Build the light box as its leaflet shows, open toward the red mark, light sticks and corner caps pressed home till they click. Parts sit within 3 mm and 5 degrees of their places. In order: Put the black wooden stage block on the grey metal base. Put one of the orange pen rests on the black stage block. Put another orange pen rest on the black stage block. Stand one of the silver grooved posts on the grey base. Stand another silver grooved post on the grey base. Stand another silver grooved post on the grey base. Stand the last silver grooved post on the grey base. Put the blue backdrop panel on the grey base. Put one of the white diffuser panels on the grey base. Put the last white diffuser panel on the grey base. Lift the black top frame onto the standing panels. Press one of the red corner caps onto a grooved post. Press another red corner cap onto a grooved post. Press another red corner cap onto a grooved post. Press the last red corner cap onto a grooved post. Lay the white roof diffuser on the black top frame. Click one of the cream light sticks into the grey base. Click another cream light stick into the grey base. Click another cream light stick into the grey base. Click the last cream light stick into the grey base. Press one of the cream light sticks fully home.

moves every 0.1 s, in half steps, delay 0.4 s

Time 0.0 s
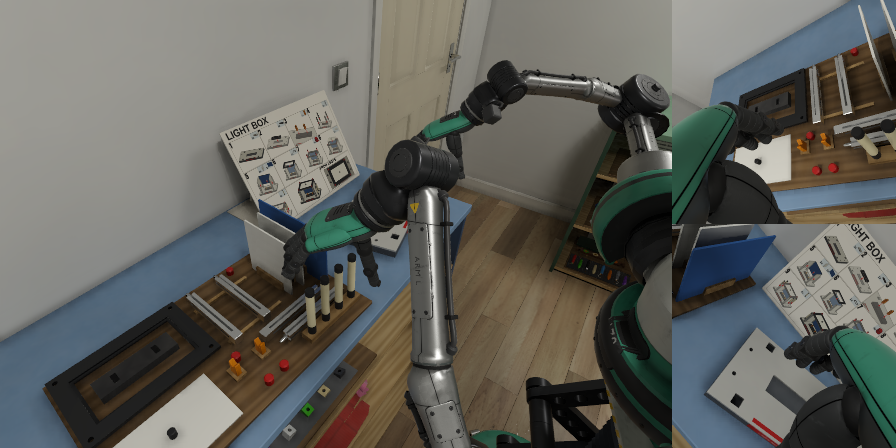C538 R551605436500600500406500533096t515488623i521606624m504606625r487607622l472604602e655574449 L496599352500600500594500467096t515512623i521394624m504394625r487393622l472396602e527608281

hold
B501499497
B505498488
B510495476
B514493465
B518490454
B522488444
B525486436
B527485430
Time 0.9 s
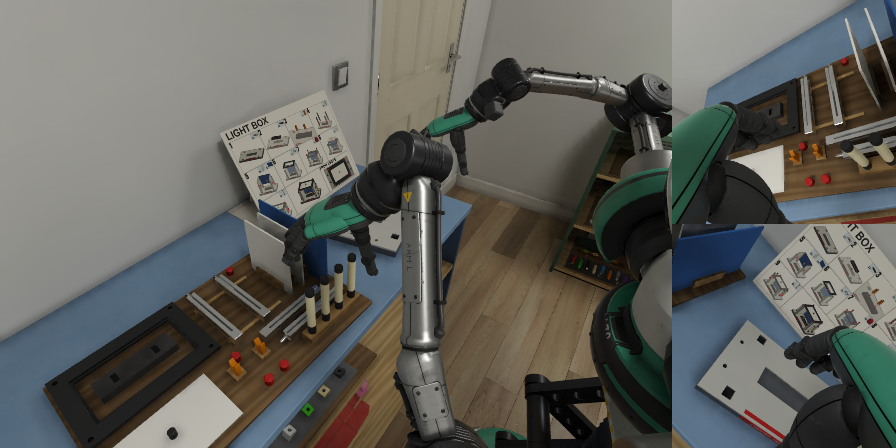C538 R554605442500600500407500538096t515488623i521606624m504606625r487607622l472604602e658574450 L495599360500600500593500462096t515512623i521394624m504394625r487393622l472396602e524608287

B529483425
B531482422
B531482421
B530483422
L502498499 B529484425
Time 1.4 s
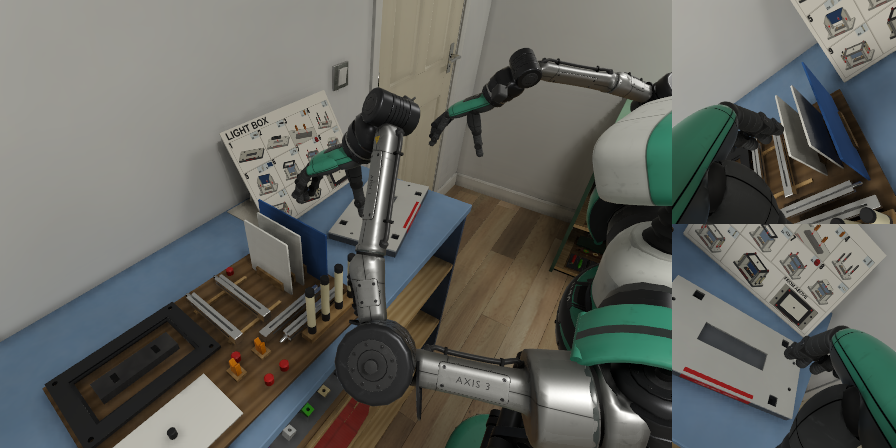C538 R573605468500600500418500558096t515488623i521606624m504606625r487607622l472604602e675574452 L497599402500600500581500442096t515512623i521394624m504394625r487393622l472396602e509608321

B527485430
B524486437
B521488446
B518491456
B514493467
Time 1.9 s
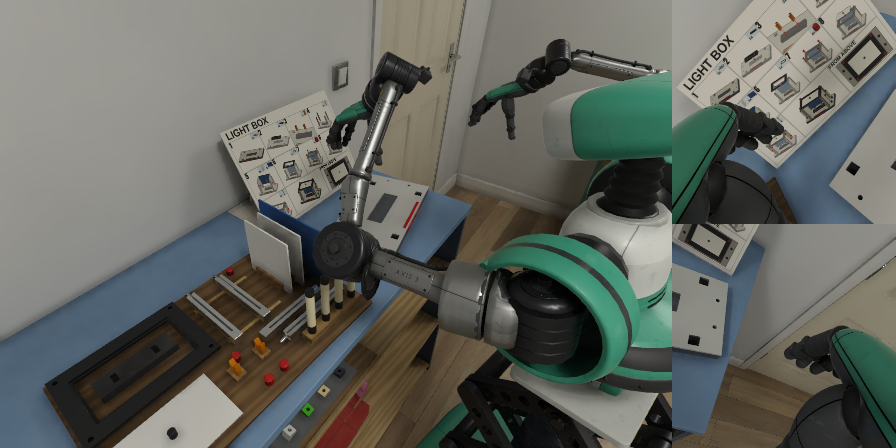C538 R605605494500600500438500579096t515488623i521606624m504606625r487607622l472604602e698575449 L513599452500600500562500421096t515512623i521394624m504394625r487393622l472396602e502608371

B509496478
B504498490
hold
hold
R501498498
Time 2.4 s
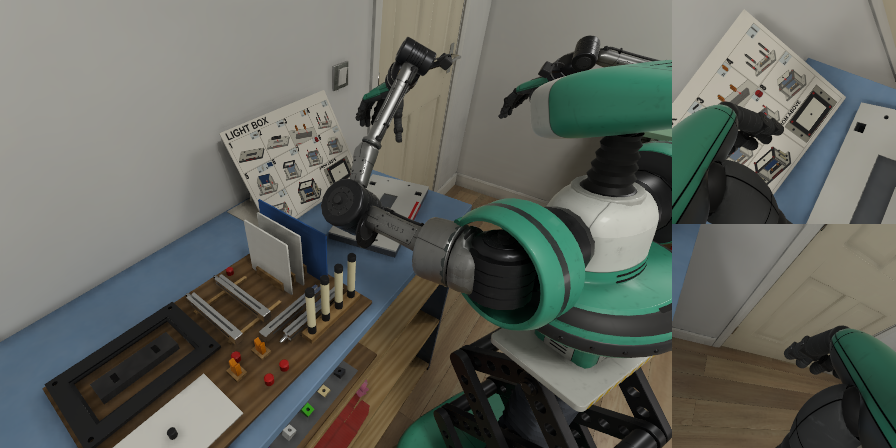C538 R626606504500600500452500588096t515488623i521606624m504606625r487607622l472604602e712575444 L529599479500600500548500412096t515512623i521394624m504394625r487393622l472396602e505608404

hold
hold
hold
hold
hold
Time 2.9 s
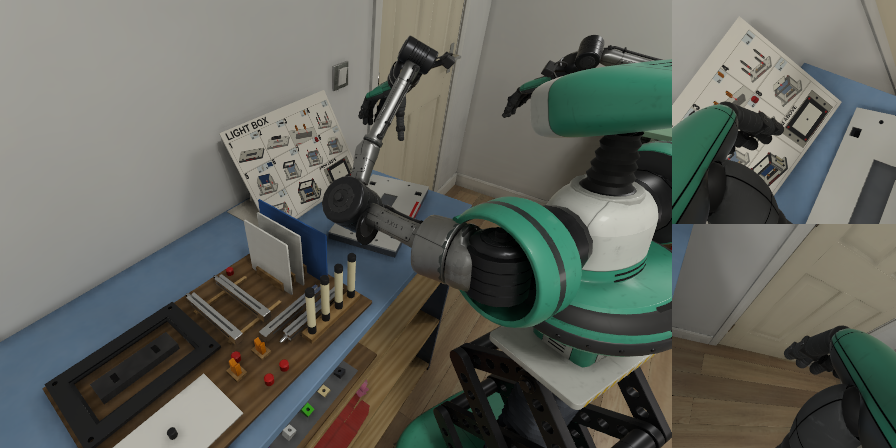C538 R628605504500600500453500588096t515488623i521606624m504606625r487607622l472604602e713574443 L530599479500600500547500412096t515512623i521394624m504394625r487393622l472396602e505608407

Lr500501500
Li501500500m501500500r500518501l500505503
Li502500500r500547490l503533506
Li502500500m502500500r502561461l507560489
Lr503542450l507555459
Lr502516460l502527455
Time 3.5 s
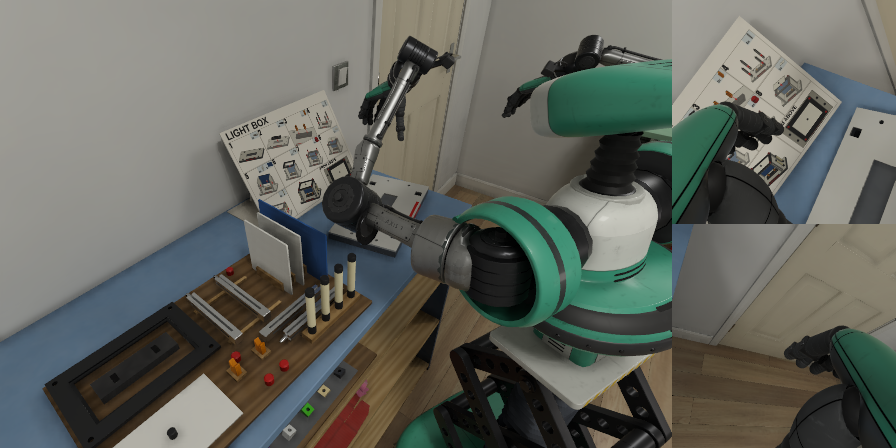C538 R627605504500600500453500588096t515488623i521606624m504606625r487607622l472604602e713574443 L530599479500600500547500412096t515512623i521394624m504394625r487393622l472396602e505608407

Ll500503473
Ll501500493
Lr500500497l501500496
Ll501500498e485480487
Le472456473
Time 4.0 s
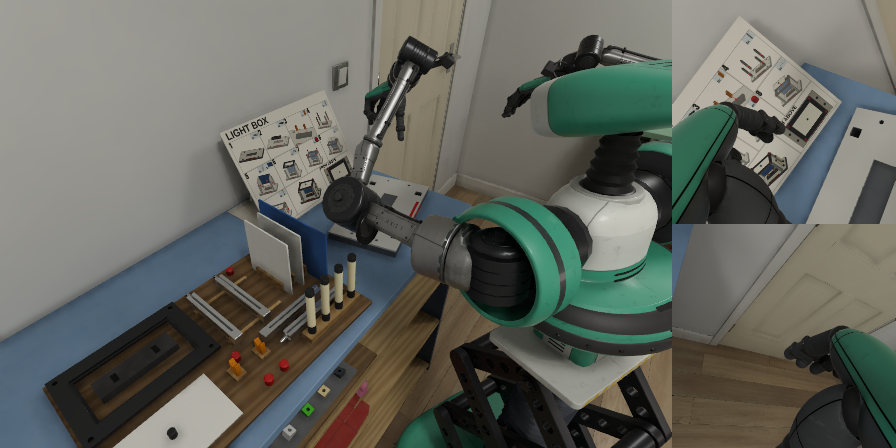C538 R627605504500600500453500588096t515488623i521606624m504606625r487607622l472604602e713574443 L530599479500600500547500412096t515512623i523394624m506394625r490460573l479462570e505608407

Ll500500499e469444464
Le473442463
Le477442464
Le483440466
Le487440465
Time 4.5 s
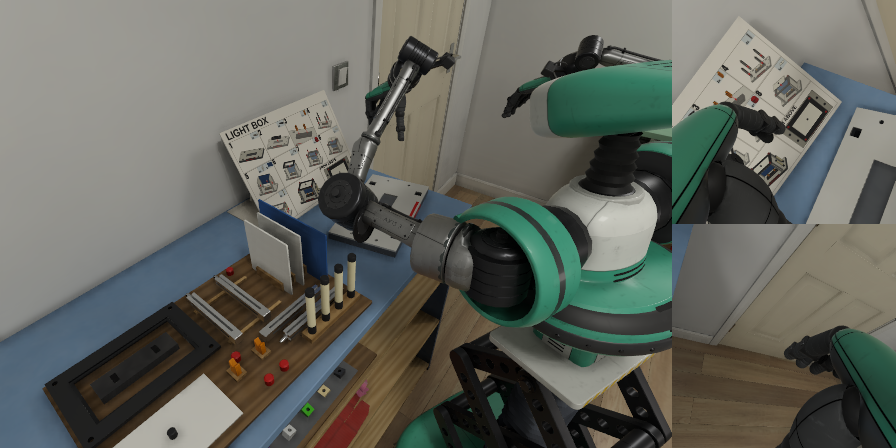C538 R627605504500600500453500588096t515488623i521606624m504606625r487607622l472604602e713575443 L530599480500600500547500412096t515512623i523394624m506394625r490460566l479461561e502604404

Le493438467
Re500500500 Le497440468
Le501452475
hold
hold
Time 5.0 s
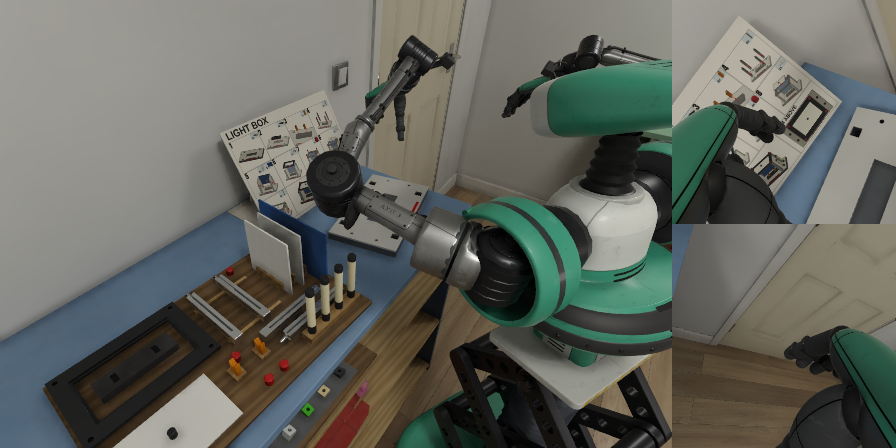C538 R627605504500600500453500588096t515488623i521606624m504606625r487607622l472604602e713575443 L530599480500600500547500412096t515512623i523394624m506394625r490460566l479461560e497588395

hold
hold
L497498497
L493498490t500499500m500501500
L479498473500498500500
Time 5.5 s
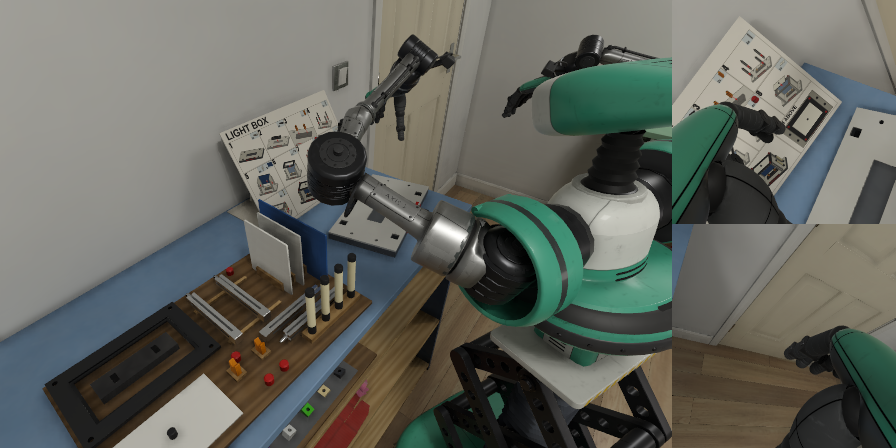C538 R627605504500600500453500588096t515488623i521606624m504606625r487607622l472604602e713574443 L530599479500600500547500412096t515512623i523394624m506394625r490460566l479461560e497578390

L460498457500496500500t500498501i500502501m500502500
L442498440500494500500
L434498427500494500500t500498501m500502500
L432496424500492500500e472514417
L432494424498492499500i500502500m500502500
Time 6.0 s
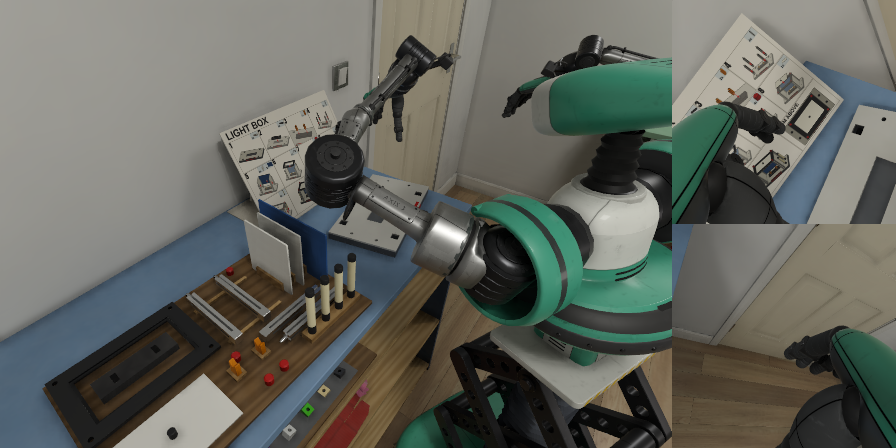C538 R628605504500600500453500588096t515488623i521606624m504606625r487607622l472604602e713574443 L528599477500600500547500412096t515511623i523394624m506394625r490460566l479461560e495579387

L432492426498494499500t500494501
L429490428500494500500t500498500m500502500
L430496426498492499500t500497501i500502501m500502501
L434496427498492499500t500501500i501502500m500502500
L435498427498494501500
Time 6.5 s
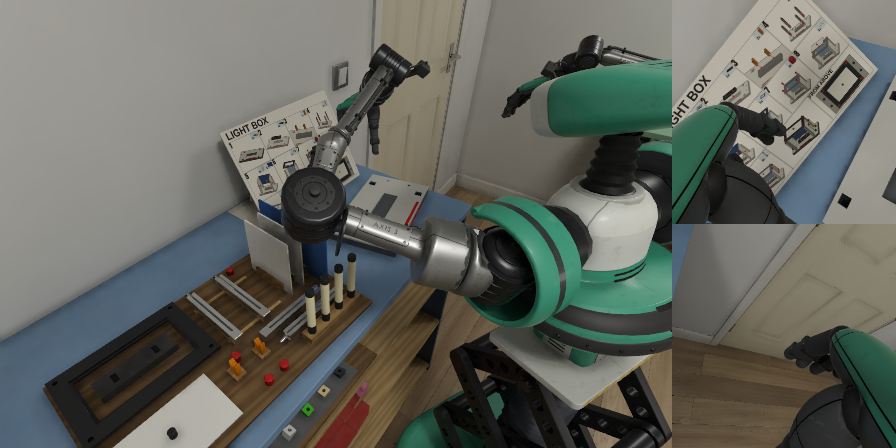C538 R627605504500600500453500588096t515488623i521606624m504606625r487607622l472604602e713575443 L510598459500600500553500415096t515509624i523397625m506397625r490460566l479461560e487584368

L437496428499494502500t500499500m500501500
L434496427500492500500t500497500i500501500m500501500
L430494424498492499500t500491501i499505501m500505500r500499498l500499498
L432496426498494499500t500500499i500501500m501500500r500499500l500499500
L433496429500494500500t500495501i500504501m500503500r500500499l500500499
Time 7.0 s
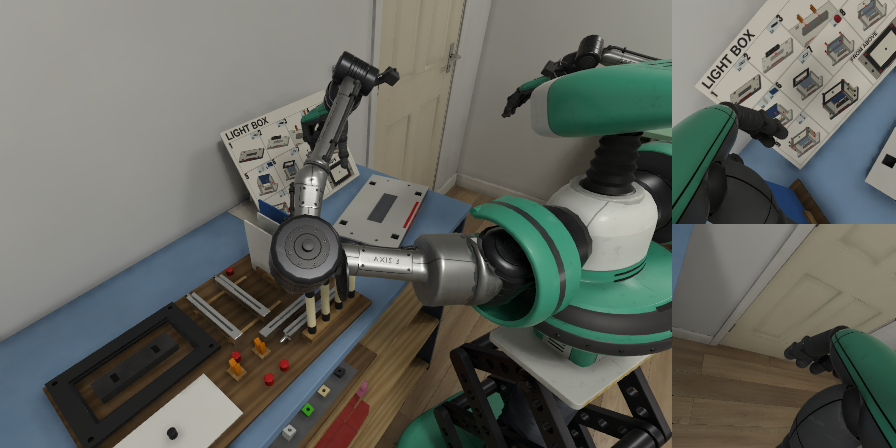C538 R627605504500600500453500588096t515488623i521606624m504606625r487607622l472604602e713575443 L492597439500600500558500418090t515506625i524401625m506400625r490460566l479461560e485590347

L431496428500492500500t500502499i500500499m500501500r500500501l501500501
L428496425499492502500t500497500i500501500m500503500l501500500
L427496427499494502500t500503499l500500501
L429498428498494499500t500498500i500502500m500503500
L430508432498494499500t500491501i500506501m500506500r500500498l500500498e512518472
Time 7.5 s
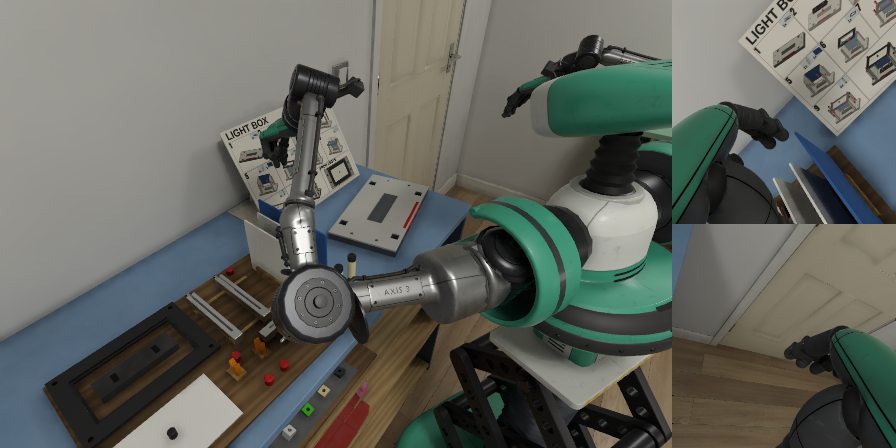C538 R627605504500600500453500588096t515488623i521606624m504606625r487607622l472604602e713575443 L474596420500600500563500422083t515501625i524404626m507402625r490459565l478461559e489596330

L433520437500494500500t500498500i500503500m500502500r500500501l501500500
L434536441499494502500t500496500m500502500r500500501
L433548443499496502500t500503499i500498499l500500501
Re502500501 L434554446500496500500t500501500i500499500m500502500e518518474
L433552450500496500500t500494500i500504500m500505499r500500498l500500498
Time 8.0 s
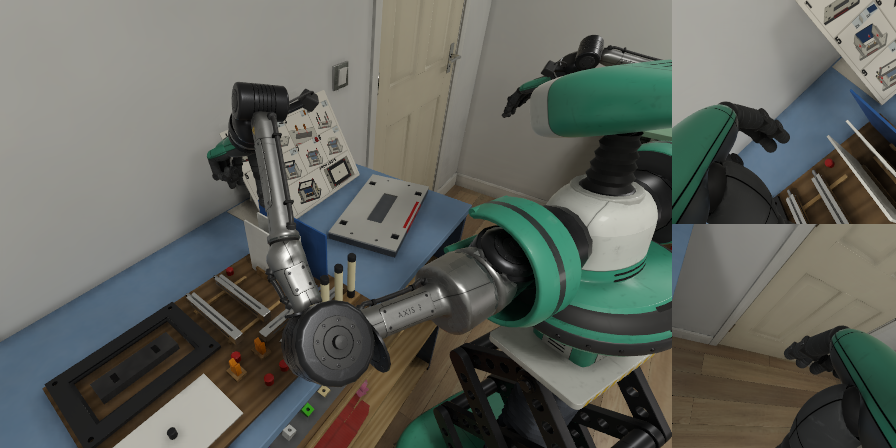C538 R627605504500600500453500588096t515488623i521606624m504606625r487607622l472604602e713575443 L454596400500600500567500426075t515497625i524407626m506408625r490460565l478461559e493599320

L435550450499496502500t499500500i500501500m500501500r500501500l500501500
L436554446499496502500t500493500i500504500m500503500r500500499l500500499
L436552446499496502500t500501499i500501499m500499500r500500501l500500501
L436554446500496500500t500497500i500502500m500503500
L438554447502496501500t500489499i500506500m500507499r500499498l501500498
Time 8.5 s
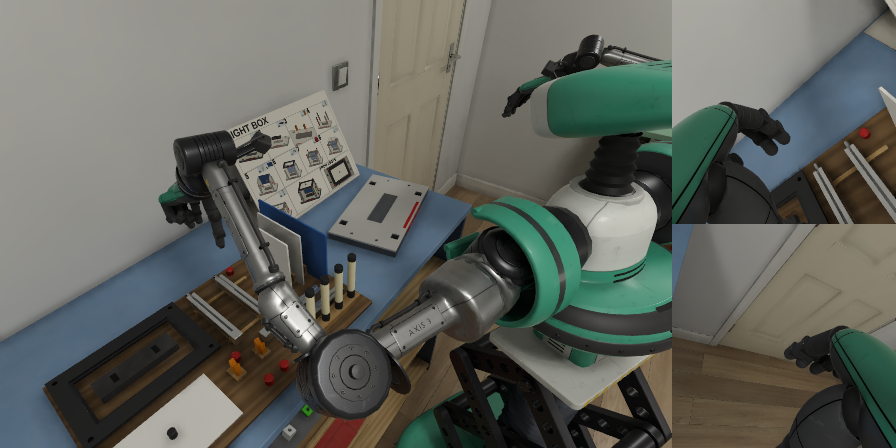C538 R627605504500600500453500588096t515488623i521606624m504606625r487607622l472604602e713575443 L436608386501600500570500429070t515495625i524409626m506411625r490460565l479461559e498604313

L439554445499496502500t499500500i500503500m500502500r500500501l501500500
L439554445499496502500t500503500r500500501l500500501
L440554448499496502500t500505500i501500500m500498501e491504510
L445548451499496502500i500501500
L453538460
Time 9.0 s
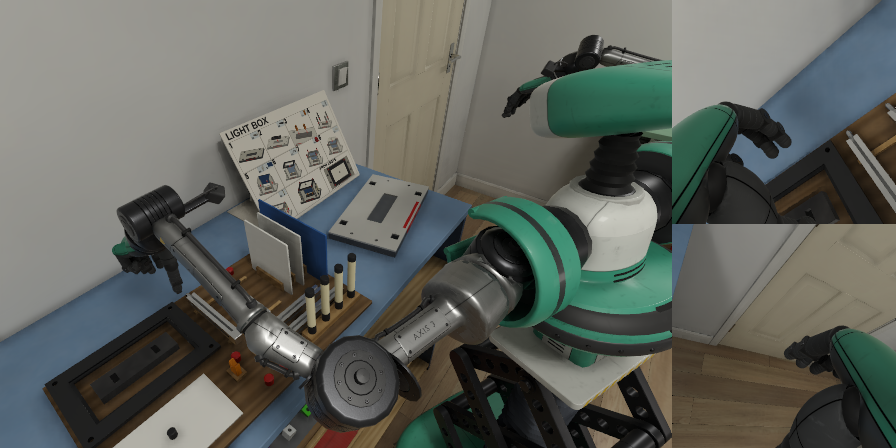C538 R627605504500600500453500588096t515488623i521606624m504606625r487607622l472604602e713575444 L419623371501600500573499431059t515489625i524413625m506416625r490460565l479461559e500605310

L472522475
L489510488
hold
L500498500500498500500
hold
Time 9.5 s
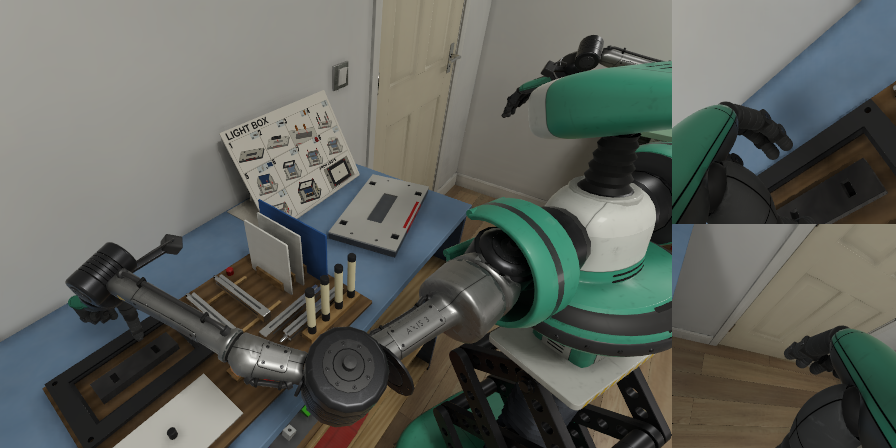C538 R627605504500600500453500588096t515488623i521606624m504606625r487607622l472604602e713575444 L404636358500600500575500434060t515491624i524416625m506415626r490460566l478461560e497605313

L500500500500500500500
hold
L502502501
L500506500m500501500
L501520498
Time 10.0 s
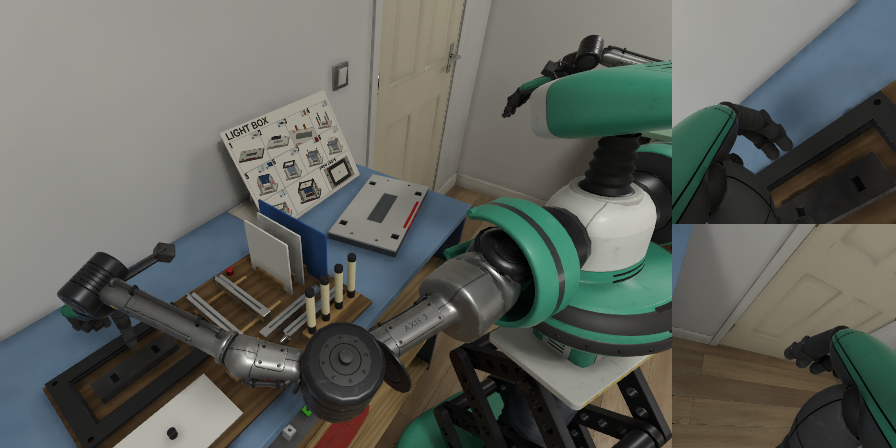C538 R627605504500600500453500588096t515488623i521606624m504606625r487607622l472604602e713575444 L402637356500600500575500434060t515491624i524416625m506415626r490460566l478461560e497604314

L499534496t500499500i500501500
L497546495
L497554495
L497554495
L499548496
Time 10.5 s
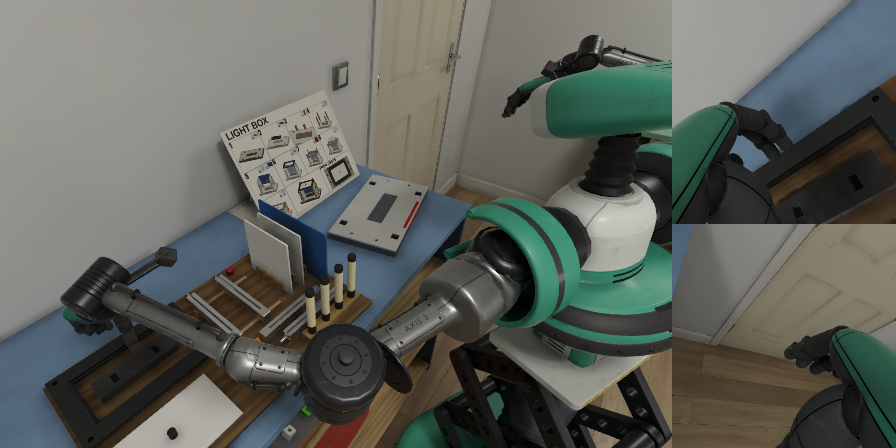C538 R627605504500600500453500588096t515488623i521606624m504606625r487607622l472604602e713575444 L402641356500600500575500434060t515491624i524416625m506416626r490460566l478461560e497605313

L501538496
L501532498
L500526500
L500522500
L499512502
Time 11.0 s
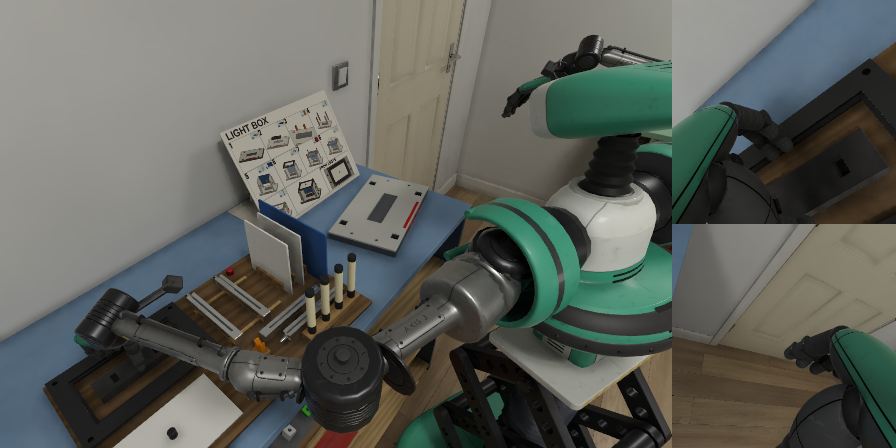C538 R627605504500600500453500588096t515488623i521606624m504606625r487607622l472604602e713575444 L402654355500600500575500434059t515490624i524417625m506416626r490460566l478461560e498606313

L501506502
hold
hold
hold
hold
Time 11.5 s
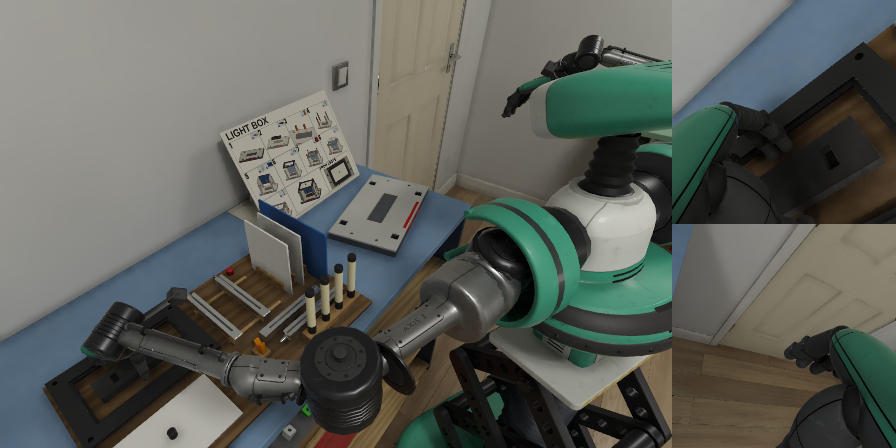C538 R627605504500600500453500588096t515488623i521606624m504606625r487607622l472604602e713575444 L402660355500600500575500434059t515490624i524417625m506416626r490460566l478461560e498606313

L499502502
L501504504t500497500i500503500m500503500
Lt500495500i500505500m500505500
Li500505500m500505500
Lt500496500i500505500m500506500
Lt500496500i500505500m500506500
Lt500496500i500505500m500506500
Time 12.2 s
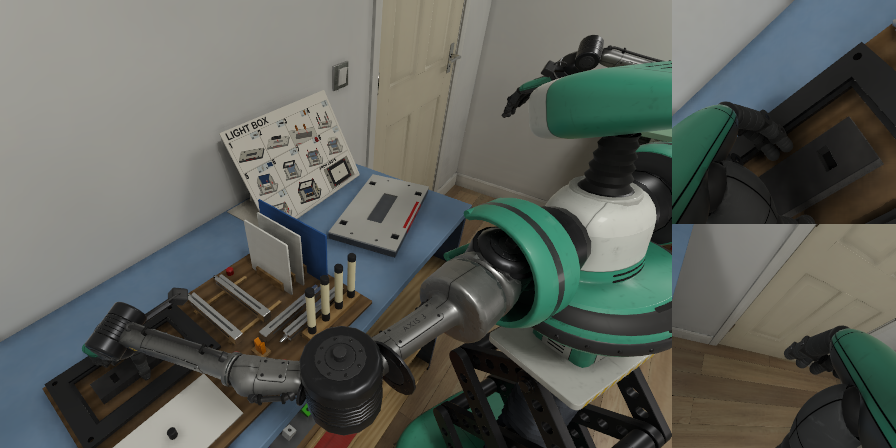C538 R627605504500600500453500588096t515488623i521606624m504606625r487607622l472604602e713575444 L402660356500600500575500434057t515489624i524418625m506417626r490460566l478461560e498606313

Lt500496500i500505500m500506500
Lt500501500i500501500m500501499
Lt501486497i499506499m500507497r500500499l501500499
Lt502470492i499512497m499513495r500500497l501500497
Lt504460486i498518495m499518493
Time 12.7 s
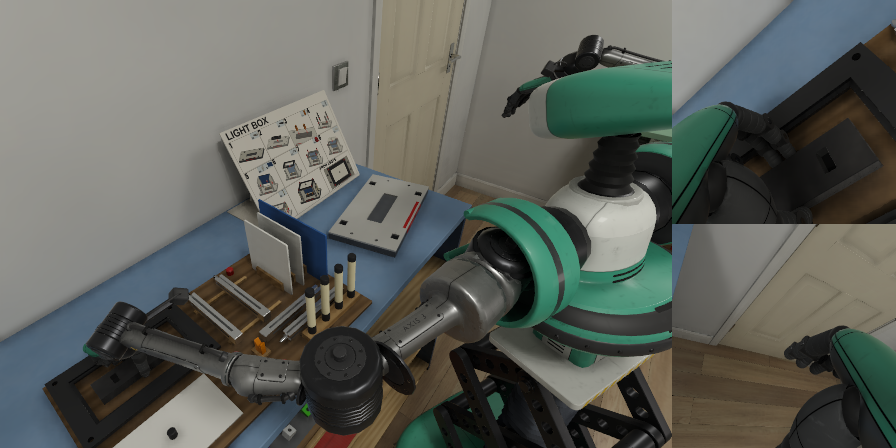C538 R627605504500600500453500588096t515488623i521606624m504606625r487607622l472604602e713575444 L402661356500600500575500434042t515483625i524426625m506426626r490460566l478461560e498606313

Lt503462487i498519495m499519493r500500497l501500497
Lt503462487i498520495m500521493r500500497
Lr500500497l500500498
Lr500500497l500500498
hold
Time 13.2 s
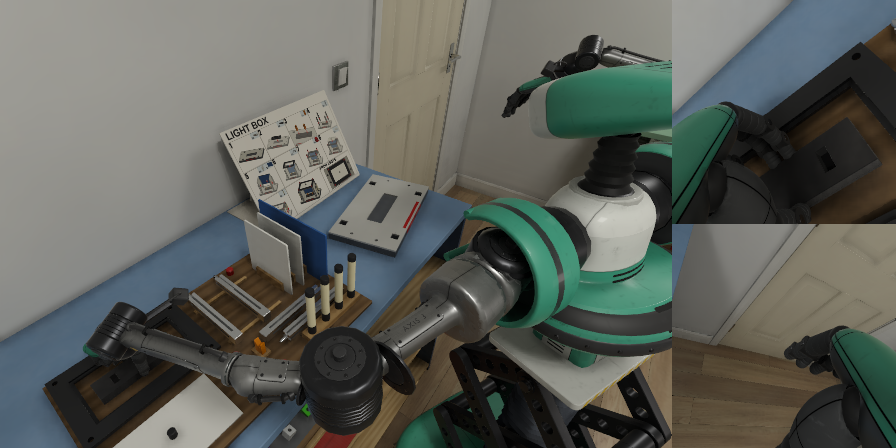C538 R627605504500600500453500588096t515488623i521606624m504606625r487607622l472604602e713575444 L402661356500600500575500434038t515480624i523427625m506427625r490460563l479461557e498606313

L500496500t504461486r500499497l500499498
L500492500
L500478500
Re502500501 L500464500r499499499l500499499e502504499
L502452501
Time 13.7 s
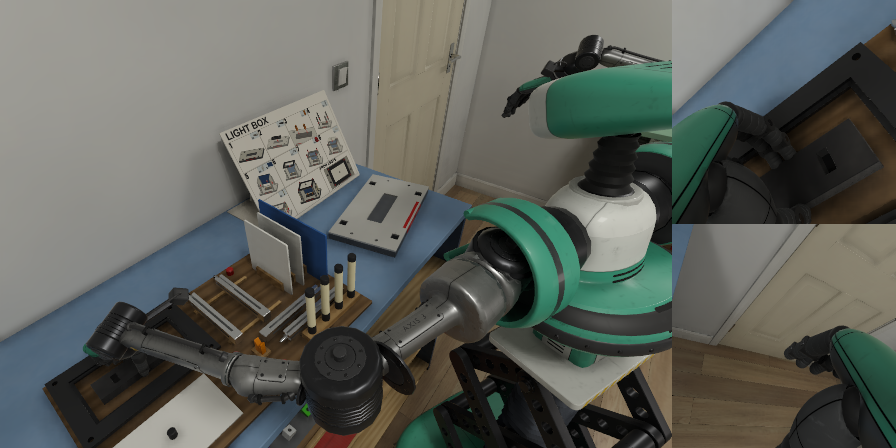C538 R627605504500600500453500588096t515488623i521606624m504606625r487607622l472604602e713575444 L402661356500600500575500434038t515481624i524428625m507428625r491460559l479461554e498606313

L505446505
L521442514500498500500r500499499l500499499
L536436527
L550434535500498500500
L561432542
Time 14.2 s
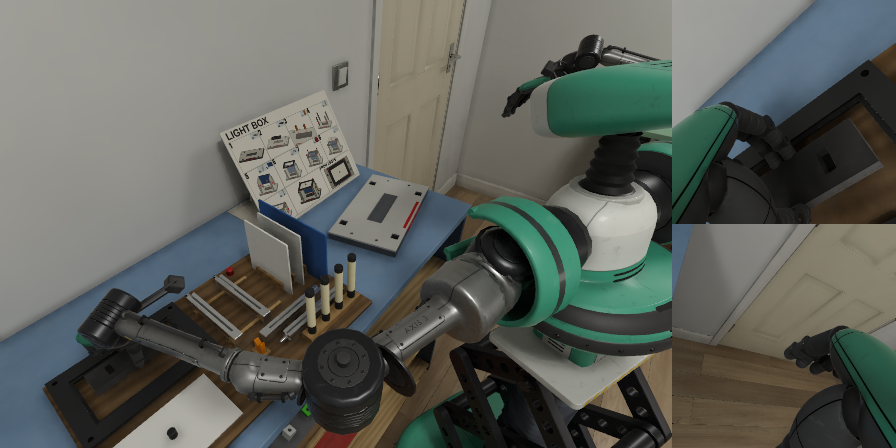C538 R627605504500600500453500588096t515488623i521606624m504606625r487607622l472604602e713575444 L402652356500600500575500434038t515481624i524428625m507428625r490458557l478459552e498606312

L563430547501498498500e512504487
Re501494496 L563432549501496498500
L560430551e500500500
L561428549501498498500
L563434547499498498500
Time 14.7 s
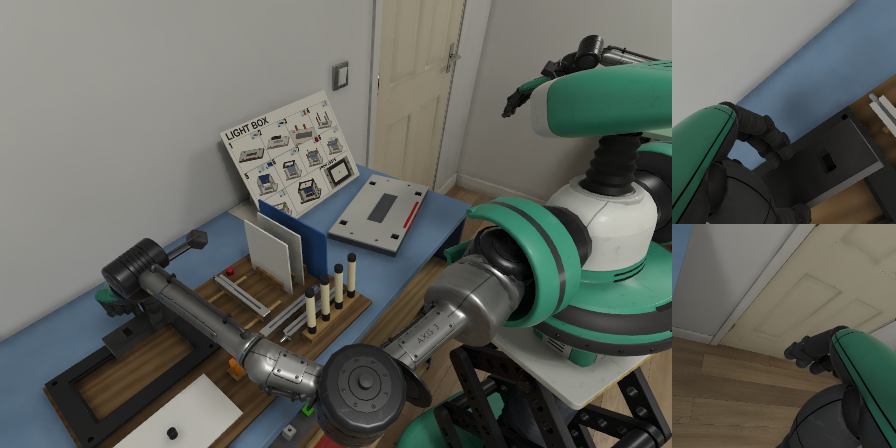C538 R627605504500600500453500588096t515488623i521606624m504606625r487607622l472604602e713575444 L414635364499600500576501435038t515481624i524428625m507428625r490458556l478458551e502606307

L566440552498498499500
L570460562501496498500
L570480568501496498500
L571492572501496498500
L572496575501494498500
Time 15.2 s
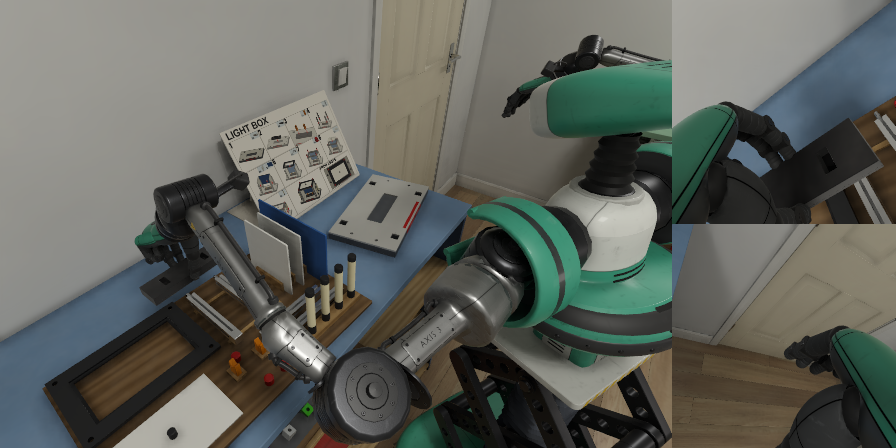C538 R627605504500600500453500588096t515488623i521606624m504606625r487607622l472604602e713575443 L431617377499600500578500438038t515481624i524428625m507428625r490458556l478458551e502606307

L570496574500494500500
L570494574500496500500
L570494574501496498500
L572496575501494498500
L570496574500494500500
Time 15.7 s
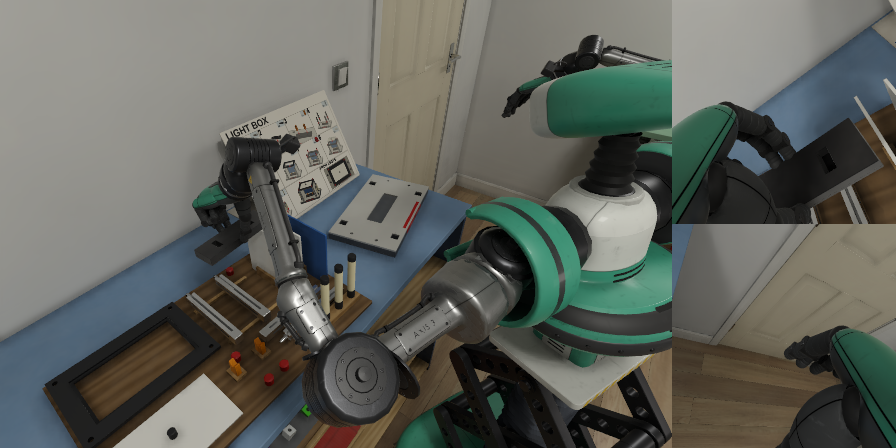C538 R627605504500600500453500588096t515488623i521606624m504606625r487607622l472604602e713575443 L450613396500600500581500442038t515481624i524428625m507428625r490458556l478458551e499603310

L569496572500496500500
L569496572501496498500
Re500498500 L570496574500494500500e474476578
L572496577500494500500
L572496577500494500500
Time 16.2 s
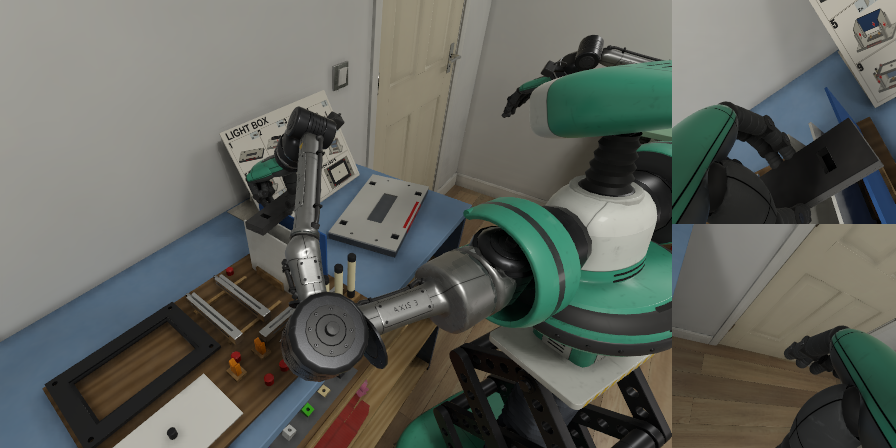C538 R627605504500600500453500588096t515488623i521606624m504606625r487607622l472604602e713575443 L469612415500600500584500446037t515481624i524428625m507428625r490458556l478458551e492599322

L572500575
L570498576500496500500e495474596
L570502574500494500500
L569508572
L566528569500496500500e513490587
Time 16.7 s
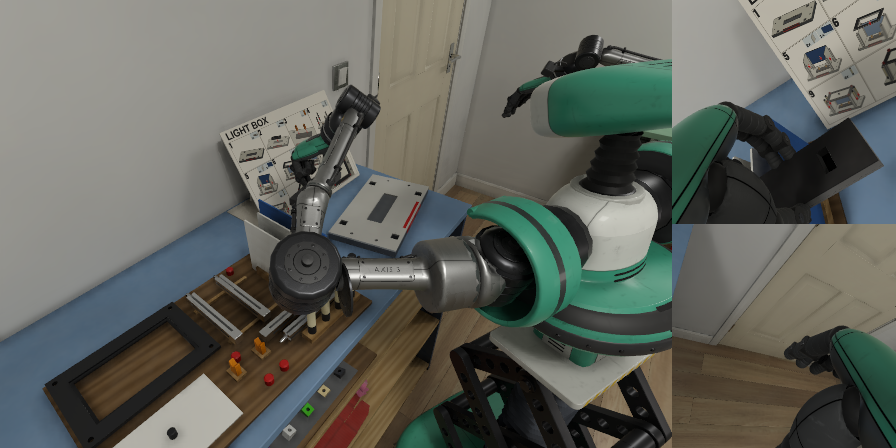C538 R627605504500600500453500588096t515488623i521606624m504606625r487607622l472604602e713574443 L488611436500600500587500451037t515481624i524428625m507428625r490458556l478458551e485593344

L564542566
L561552563
L560554561502498499500
L558560558
L558560560e532512571
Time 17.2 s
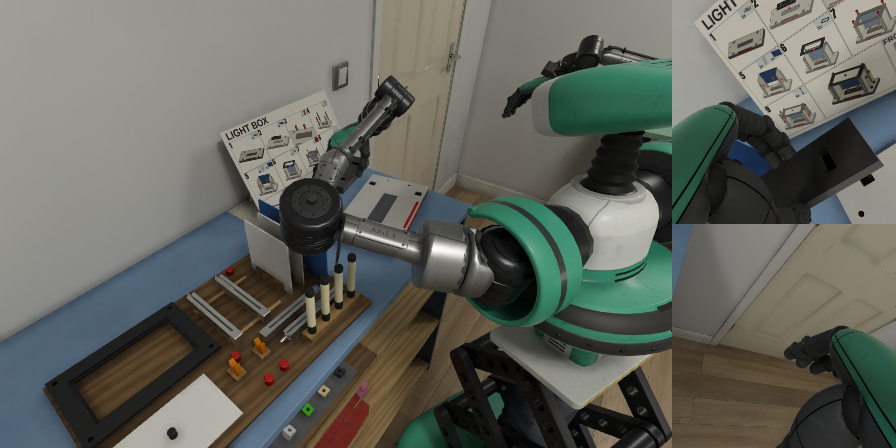C538 R627605504500600500453500588096t515488623i521606624m504606625r487607622l472604602e713574443 L506615455500600499589500454037t515481624i524428625m507428625r490458556l478458551e486588370

L557560562500498500500
L556560560
L548560551
L535560537
L518556518
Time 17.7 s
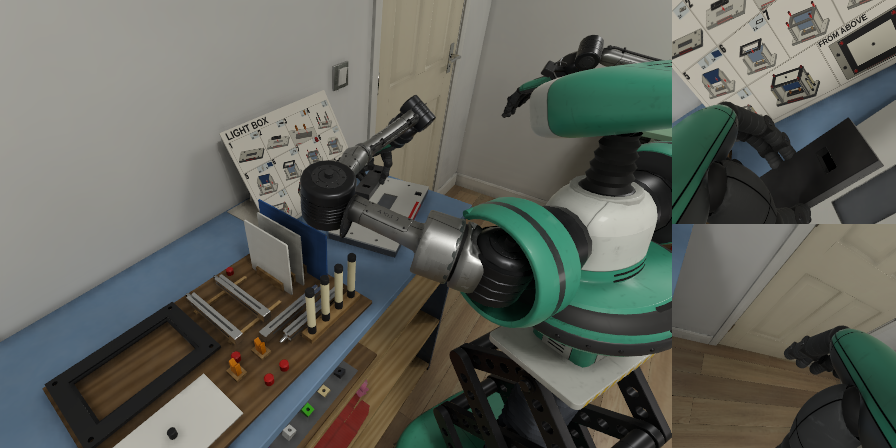C538 R627605504500600500453500588096t515488623i521606624m504606625r487607622l472604602e713575443 L522631472500600500590500455037t515481624i524428625m507428625r490458556l478458551e493591390

L507554504e505518505
L501548498
L500540500
L500526500
L502510501
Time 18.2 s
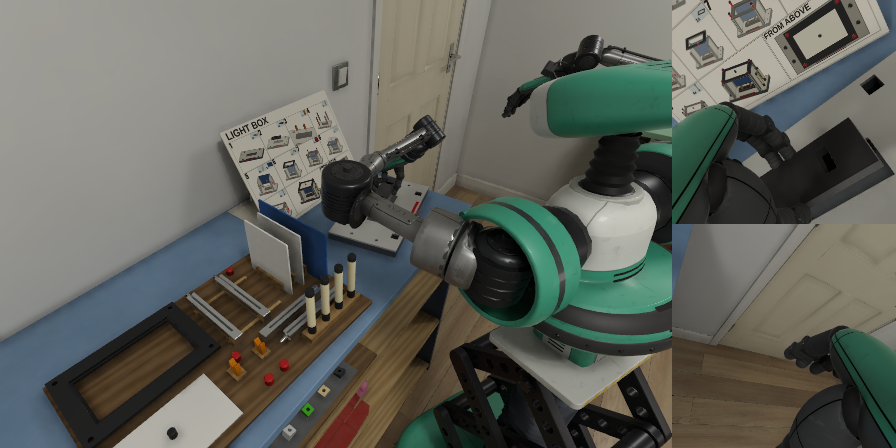C538 R627605504500600500453500588096t515488623i521606624m504606625r487607622l472604602e713575443 L532647482500600499590500456037t515480624i524428625m507428625r490458556l478458551e501598403

hold
hold
hold
L500500500500498500500
hold
